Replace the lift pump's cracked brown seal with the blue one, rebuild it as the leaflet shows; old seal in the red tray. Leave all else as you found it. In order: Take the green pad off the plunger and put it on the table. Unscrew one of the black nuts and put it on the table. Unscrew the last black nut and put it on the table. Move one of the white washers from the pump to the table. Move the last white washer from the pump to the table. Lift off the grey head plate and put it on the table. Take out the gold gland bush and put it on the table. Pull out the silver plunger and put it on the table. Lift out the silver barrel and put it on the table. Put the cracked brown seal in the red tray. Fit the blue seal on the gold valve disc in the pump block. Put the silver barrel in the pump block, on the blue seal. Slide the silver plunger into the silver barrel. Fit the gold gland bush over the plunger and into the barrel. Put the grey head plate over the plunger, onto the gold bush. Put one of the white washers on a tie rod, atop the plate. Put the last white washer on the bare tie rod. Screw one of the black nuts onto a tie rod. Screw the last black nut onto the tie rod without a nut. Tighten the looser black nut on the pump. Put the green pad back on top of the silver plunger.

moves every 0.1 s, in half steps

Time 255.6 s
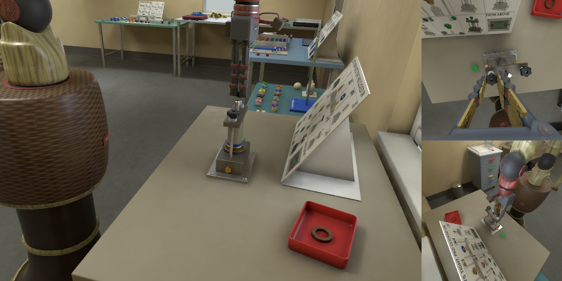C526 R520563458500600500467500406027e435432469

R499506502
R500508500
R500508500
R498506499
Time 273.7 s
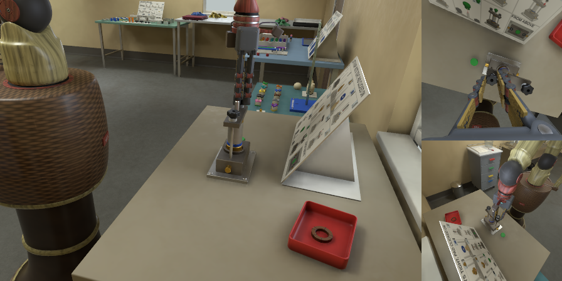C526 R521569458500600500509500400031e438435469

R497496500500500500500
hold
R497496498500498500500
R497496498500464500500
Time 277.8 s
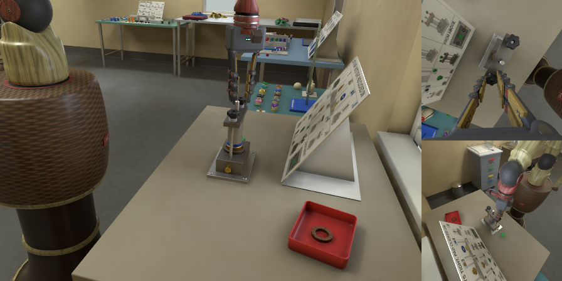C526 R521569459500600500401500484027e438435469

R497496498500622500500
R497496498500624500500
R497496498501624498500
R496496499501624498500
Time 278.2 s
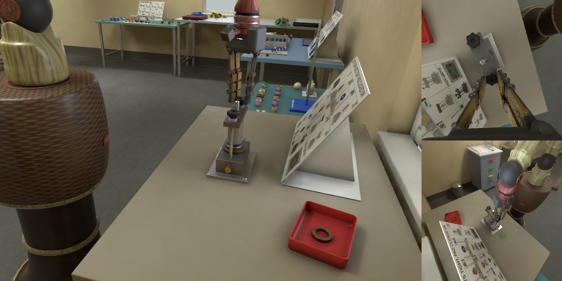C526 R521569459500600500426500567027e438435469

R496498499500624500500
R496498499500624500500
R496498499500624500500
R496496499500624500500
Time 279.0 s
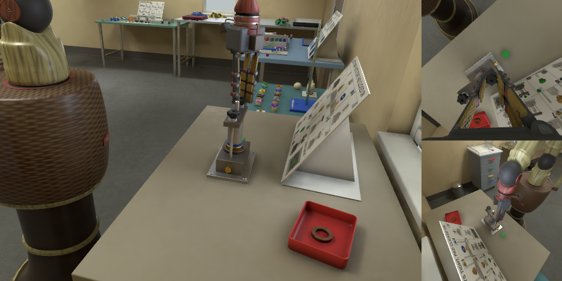C526 R522569458500600500582500557027e438435468

R494496501500622500500
R496496502500624500500
R496496502500624500500
R496496502500624500500
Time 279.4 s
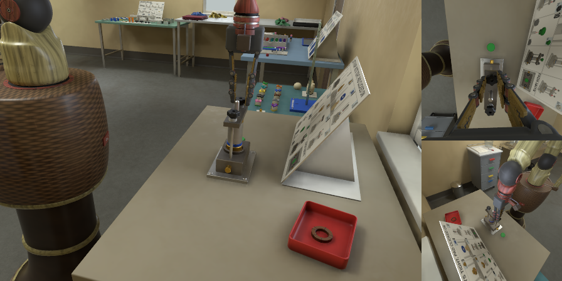C526 R521569458500600500596500472027e438435468

R496496502500624500500
R498496503500624500500
R499496502500620500500
R499496502500608500500
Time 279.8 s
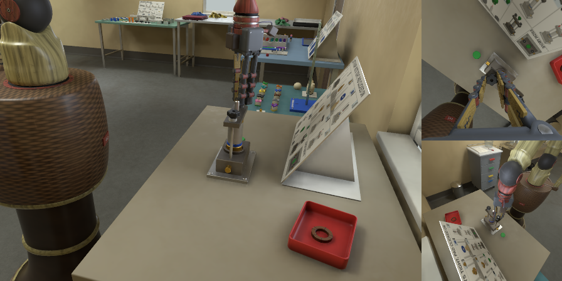C526 R521569458500600500540500408027e438435469

R499496502500588500514
R499496502500552500511
hold
hold
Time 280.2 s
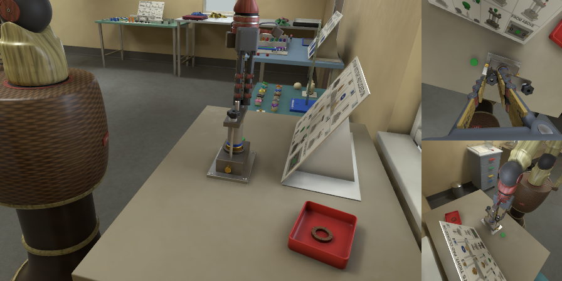C526 R521569458500600500509500400033e438435469

R497496500500500500500
hold
R498496499500492500500
R498498499500450500500
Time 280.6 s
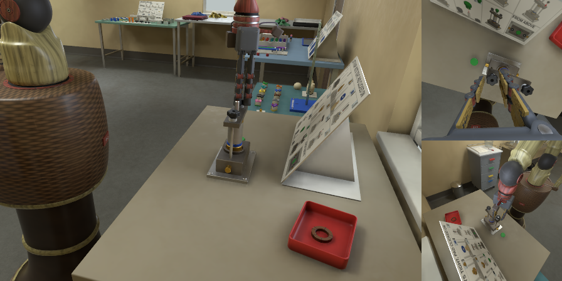C526 R521569458500600500515500401038e438435469

R498498499500404500500
R496498499500382500500
R496496499500378500500
R498496499500378500500
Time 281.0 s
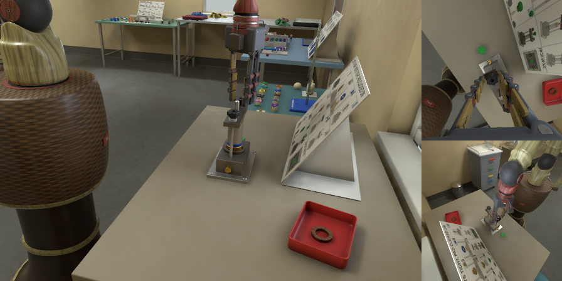C526 R521569458500600500584500446038e438435469

R498496499500378500500
R498498499500376500500
R498498499500376500500
R498498499500378500500
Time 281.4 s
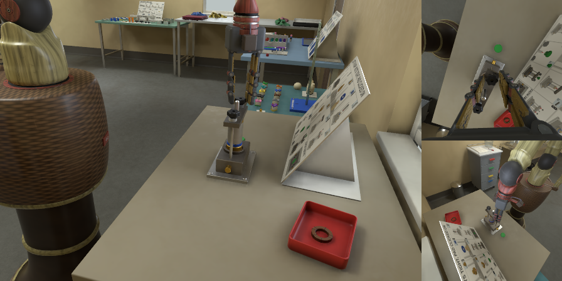C526 R521569458500600500595500532038e438435469

R498496499500378500500
R498496499500378500500
R498496499500378500500
R497496500500378500500
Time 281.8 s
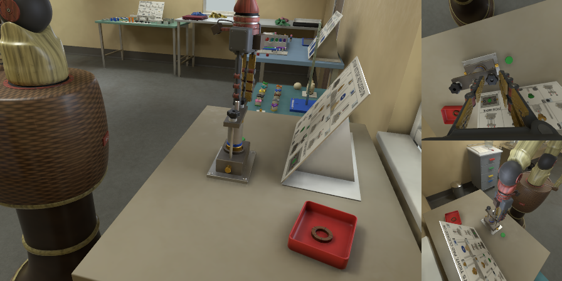C526 R521569458500600500535500594038e438435468

R499496502500376500500
R499496502500376500500
R498496499500378500500
R497496498498378499500
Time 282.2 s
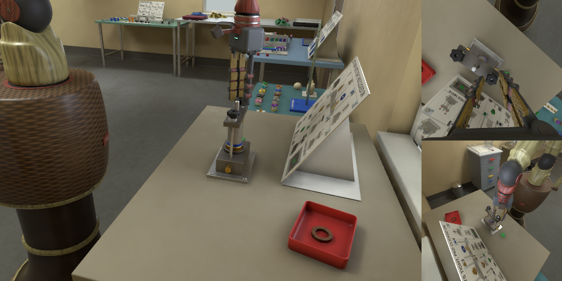C526 R521569459500600500448500586038e438435468

R497496498498378499500
R497496500500378500500
R497498500500378500500
R497500500500376500500
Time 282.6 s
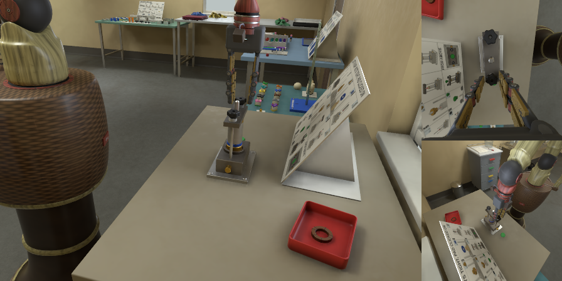C526 R521569458500600500401500513038e438435468

R497500500500378500500
R497498500500392500500
R498496499500414500481
R498496499500450500500
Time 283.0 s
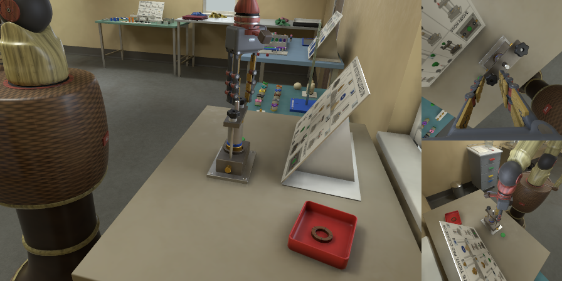C526 R521569458500600500416500445038e439435469

hold
hold
R496496499501500498500
hold
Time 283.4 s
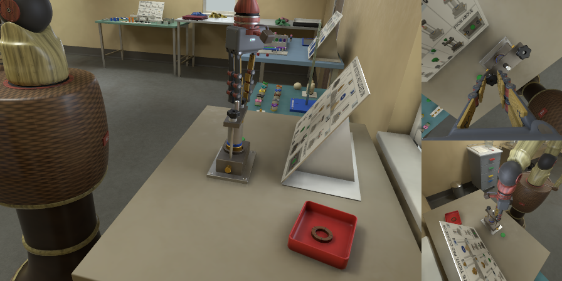C526 R521569458500600500418501442028e438435468

hold
hold
hold
hold
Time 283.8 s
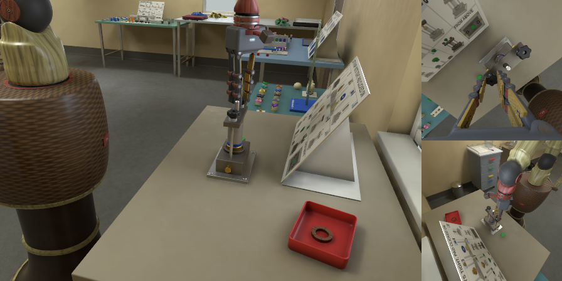C526 R521569458501600500418501442027e438435468

hold
hold
R497498500500550500500
R497498500500598500500
R497496500500620500500
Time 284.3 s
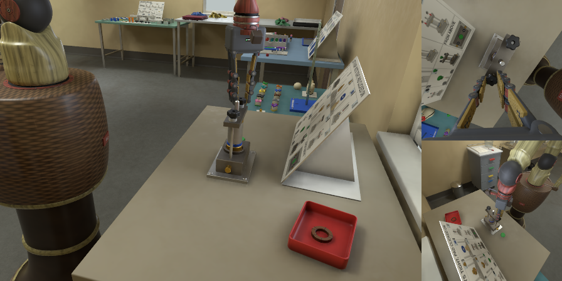C526 R521569458501600500401501484027e438435468

R497496500499622502500
R497496500500624500500
R497496500500624500500
R497496500500622500500
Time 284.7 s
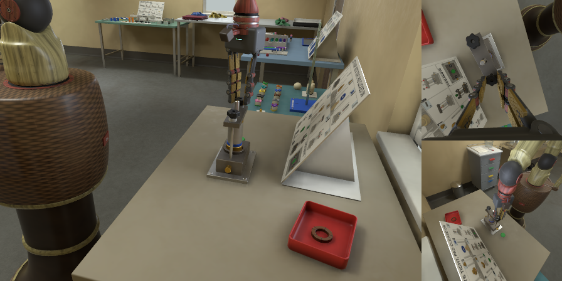C526 R521569459500600500426501567027e438435469

R497496500500622500500
R497496500500624500500
R497496500500624500500
R497496500500622500500
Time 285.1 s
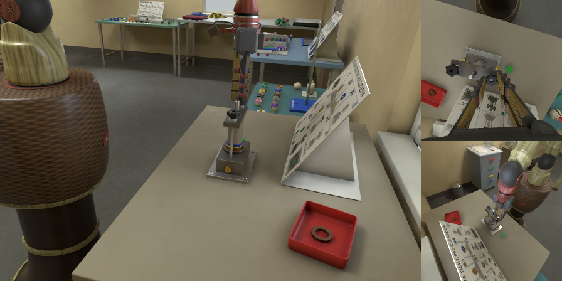C526 R521569459500600499506501600027e438435469

R497496500500622500500
R497496500500624500500
R497496500501624498500
R497496500501622498500
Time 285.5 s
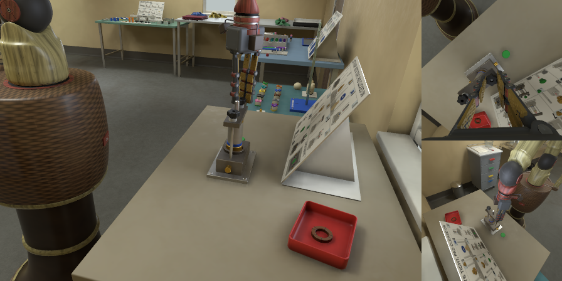C526 R521569458500600500582500557027e438435469

R498496499501622498500
R498498499501624498500
R498498499500624500500
R498498499500622500500
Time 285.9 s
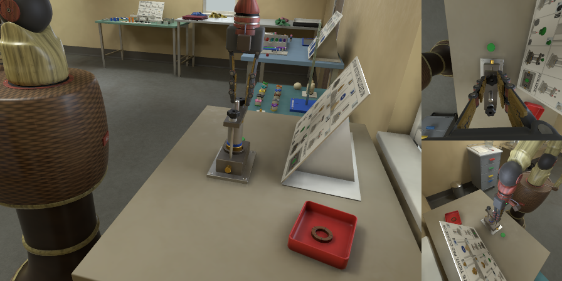C526 R521569458500600500596500472027e439435469

R498496499500622500500
R497496500500624500500
R497496500500622500500
R497496500500608500500
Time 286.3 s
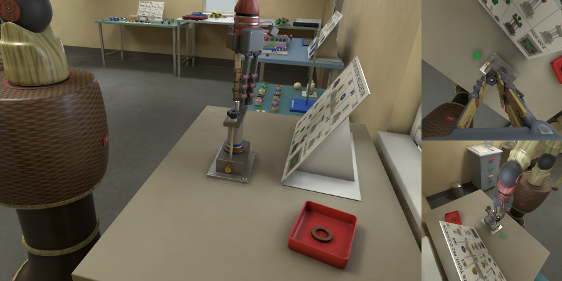C526 R521569458500600500540500408027e438435468

R498496499500588500514
R498496499500552500511
hold
hold
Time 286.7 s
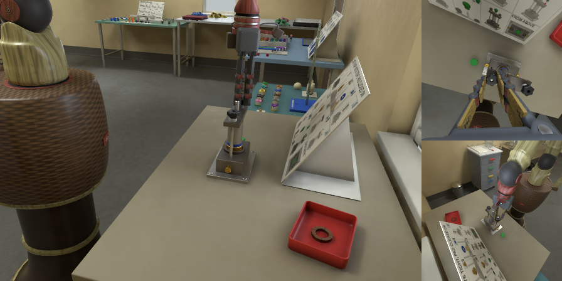C526 R521569458500600500509500400028e439435468

hold
R497496500
hold
hold
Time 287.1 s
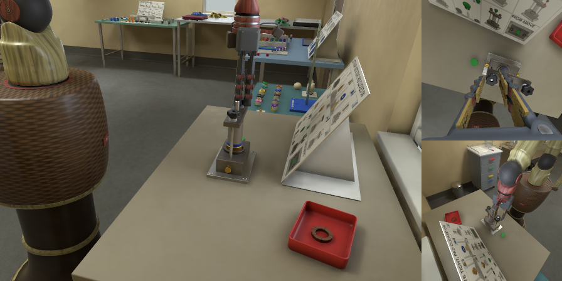C526 R521569458500600500509500400038e438435468

R497498500500494500500
R497498500500454500500
R497496498500412500500
R497496498500390500500
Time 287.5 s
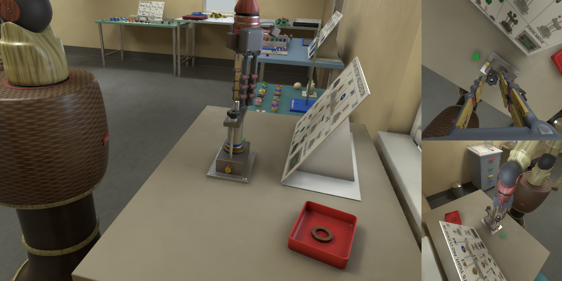C526 R521569458500600500549500413038e439435469

R498496499500386500500
R497498500500384500500
R497496500500384500500
R497496500500386500500
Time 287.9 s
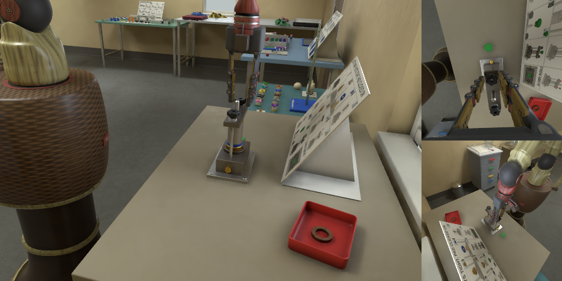C526 R521569458500600500598500479038e438435469

R498496499501386498500
R498498499500386500500
R498498499500386500500
R497498500500386500500
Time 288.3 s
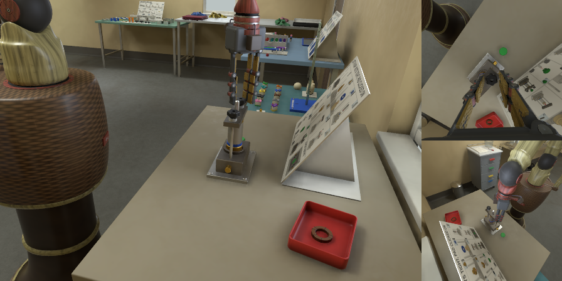C526 R522569458500600500581500558038e438435469

R498496499500384500500
R498496499500384500500
R498496499500390500500
R497498500500410500500
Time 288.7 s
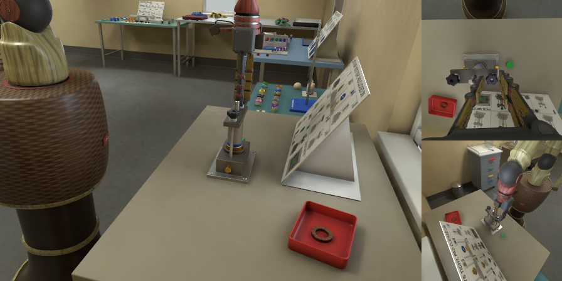C526 R521569459500600500514500599038e438435468

R497498500500434500477
R497498500500464500500
hold
R498496499500498500500
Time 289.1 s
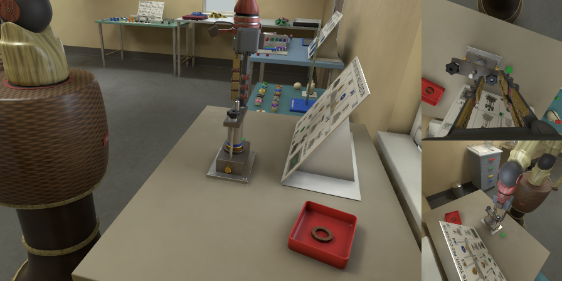C526 R521569459500600500491500600038e438435469

hold
hold
hold
hold
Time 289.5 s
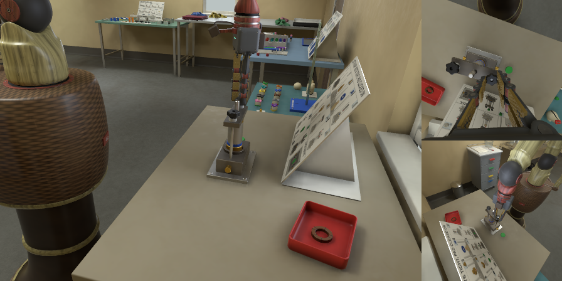C526 R521569459500600500491500600027e439435469

hold
hold
R498498499500504500500
R497498498500522500500
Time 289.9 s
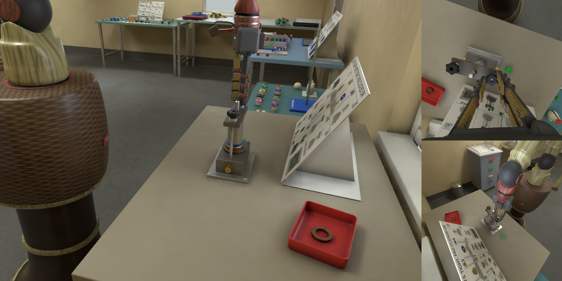C526 R521569459500600500493500600027e439435469

R497498498500544500500
R497498498500554500500
R497498498500556500500
R497498498500556500500
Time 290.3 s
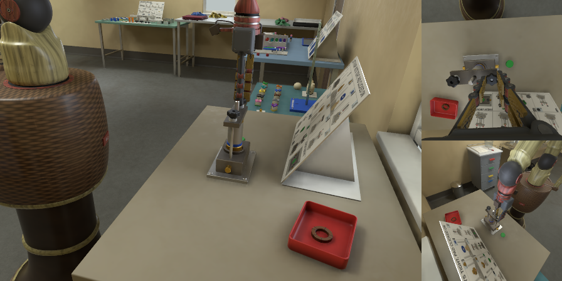C526 R521569459500600500531500595027e439435468

R497498498500556500500
R497498498500554500500
R497498498500554500500
R497498498500556500500
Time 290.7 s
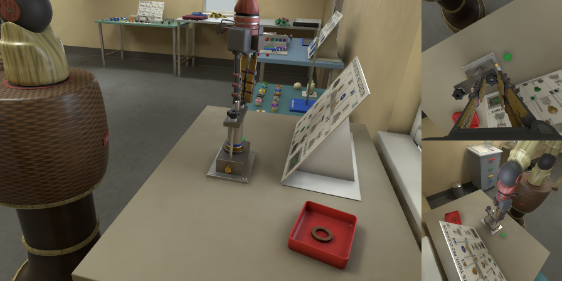C526 R522569458500600500565500576027e438435468

R497498498500556500500
R497498498500556500500
R497498498500554500500
R497498498500554500500
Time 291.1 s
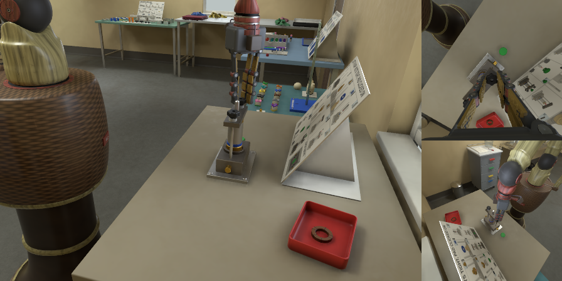C526 R522569458500600500589500545027e438435468

R497498500500556500500
R497498500500556500500
R497498500500556500500
R497498500500556500500
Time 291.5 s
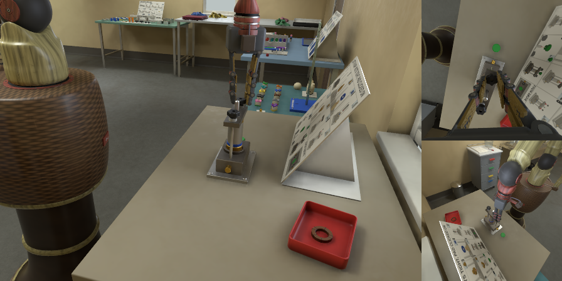C526 R521569458500600500600500506027e438435468

R497498500500556500500
R497498500500554500500
R498498499500554500500
R498498499500556500500
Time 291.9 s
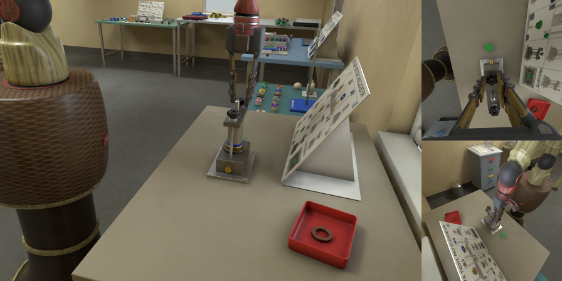C526 R521569458500600500594500467027e438435468

R498498499500556500500
R498498499500556500500
R498498499500556500500
R497498500500556500500
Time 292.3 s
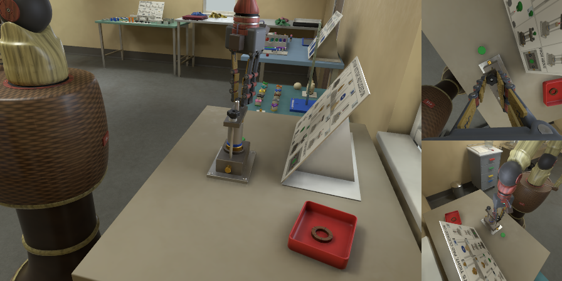C526 R521569458500600500575500433028e438435468

R497498500500556500500
R498496499500498500500
hold
hold
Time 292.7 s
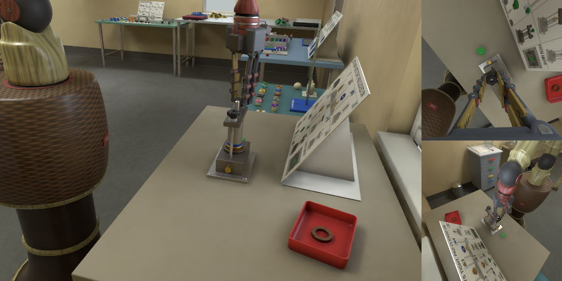C526 R521569458500600501573500432028e438435468

hold
hold
R498496499500502500514
hold
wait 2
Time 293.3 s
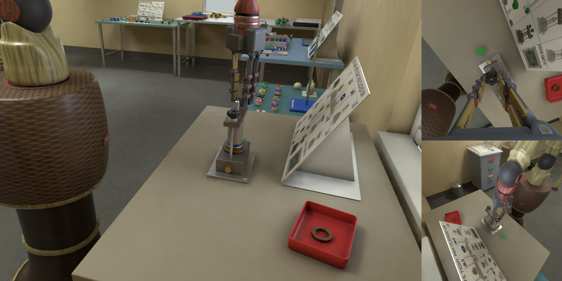C526 R521569458500600501573500431034e438435468

hold
hold
hold
R497484500500498500500
R497466500500492500500
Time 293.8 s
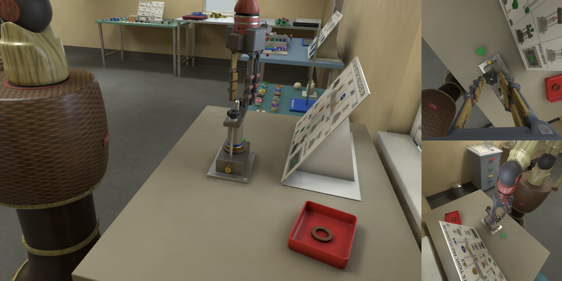C526 R521568458500600501573501431042e438435468

R495456494500460500500
R489458481500420500500
R488464470501394498500
R487474465501386498500
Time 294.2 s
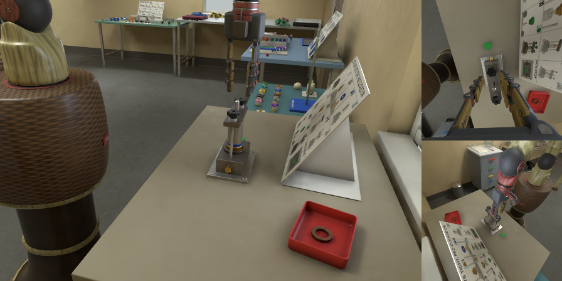C526 R520560455500600501597500474042e434431468

R488480463500386500500
R490482467497386500500
R490486467498386499500
R489492469500384500500
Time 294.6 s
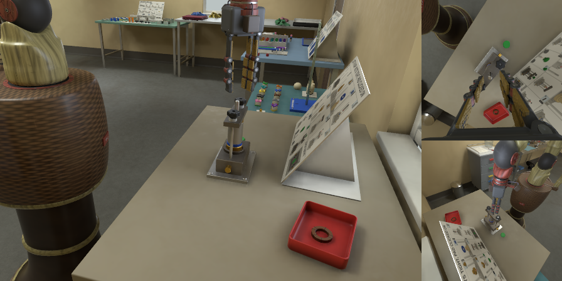C526 R518557448500600500584499554042e431429465

R489494469499384502500
R490496467497386500500
R490498467498386499500
R489504466500386500500
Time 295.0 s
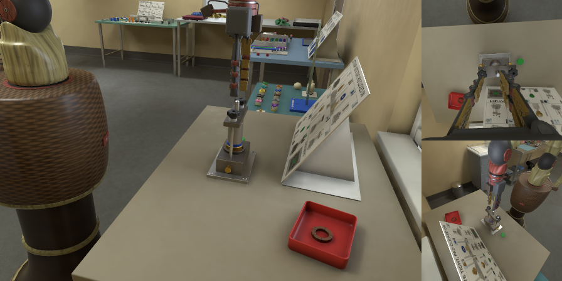C526 R516557441500600500516500599042e430429462

R490514467500386500500
R493526469500386500500
R494530478498396499500
R497530488498412499500
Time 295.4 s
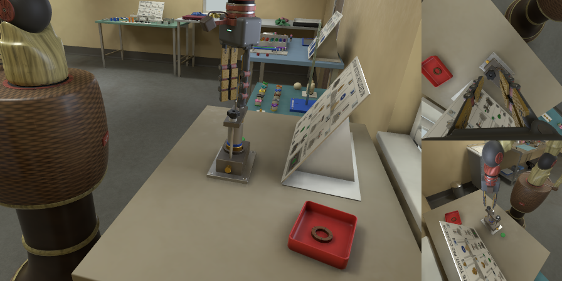C526 R515562435500600501439499580042e432432459

R498524496498442499500
R497516500
R498510503498494499500
R498508503
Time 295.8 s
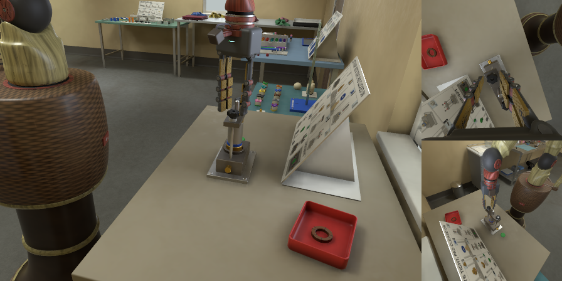C526 R515567434500600500421500561042e434433458

R498508503
R496506502
R497504500
hold
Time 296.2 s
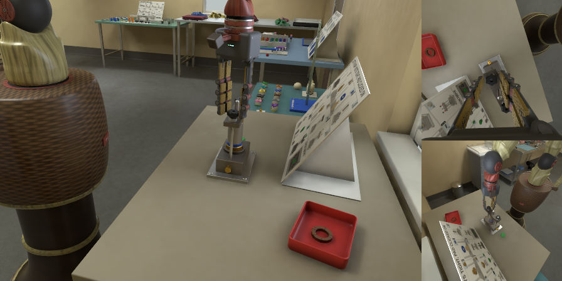C526 R514569435500600500421500561042e435434458

hold
R497496500500500500474
hold
hold
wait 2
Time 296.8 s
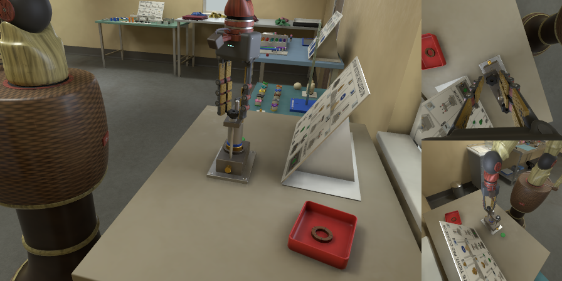C526 R514569434500600500421500561038e435434458

hold
hold
hold
hold
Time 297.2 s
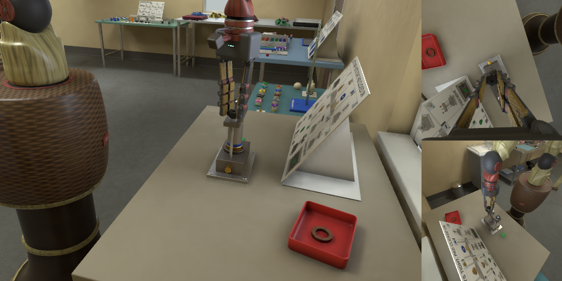C526 R514569434500600500421500561027e435434458

hold
R499496502500502500500
R499496502500530500500
R499496502500568500500
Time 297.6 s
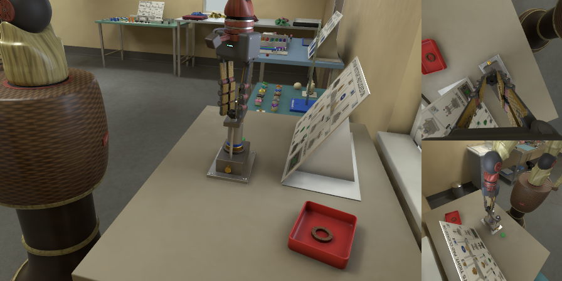C526 R514569434500600500430500572027e435434458

R499498502500592500500
R497498500500598500500
R499498502500600500500
R499498502500600500500
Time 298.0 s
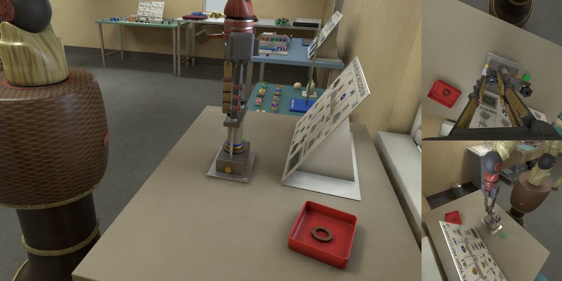C526 R515569435500600500494500600027e435434458

R497498500500600500500
R498498499500600500500
R498498499500600500500
R498496499500598500500
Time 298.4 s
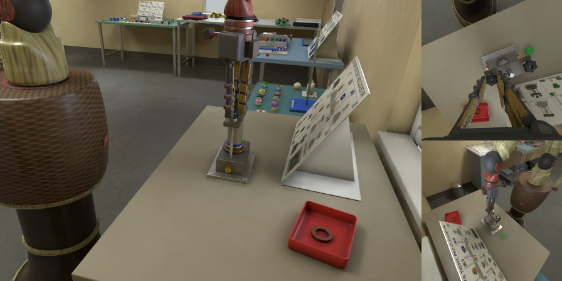C526 R515569434500600500561500579027e435434458

R498496499500598500500
R497496498500600500500
R497496498500600500500
R497496498500598500500
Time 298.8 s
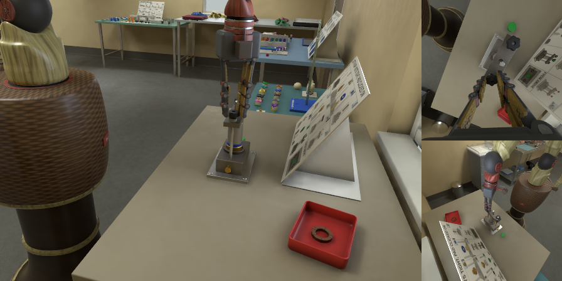C526 R515569434500600500598500520027e435434458

R497496498500582500500
R495496496500562500500
R495496496500548500500
R496496495500542500500
